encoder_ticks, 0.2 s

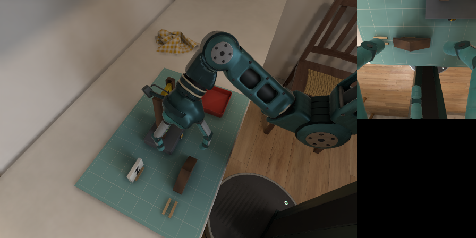R joints -21 6 116 36 -94 138, 383 199 203, -2 8 -100, -24 -97 -7, 99, tips 0 -60 153, 45 26 153, -53 31 153. Torso joints 798. Camera 216 394 664, 37 -41 -83, -74 -67 1
1806,2119,3370,2454,979,3618,99,0,-60,153,45,26,153,-53,31,153,798

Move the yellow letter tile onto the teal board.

1831,2185,3408,2455,879,3649,81,0,-53,153,35,20,153,-43,25,153,798
